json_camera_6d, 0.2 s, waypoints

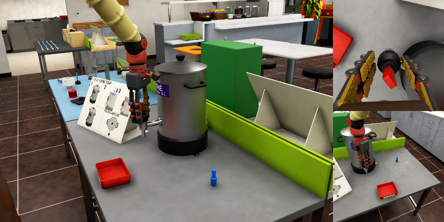R -96 18 1145, 5 93 36, 50 -34 80, 54. Base. Camera 583, -4 -94 -35
{"arm": {"position": [-0.096, 0.018, 1.145], "rotation": [-0.866, -0.135, 0.481, 0.497, -0.336, 0.800], "gripper": 0.054}, "base": [0.000, 0.000, 0.000]}

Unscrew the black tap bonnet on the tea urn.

{"arm": {"position": [-0.096, 0.017, 1.143], "rotation": [-0.860, -0.144, 0.490, 0.509, -0.334, 0.794], "gripper": 0.054}, "base": [0.000, 0.000, 0.000]}
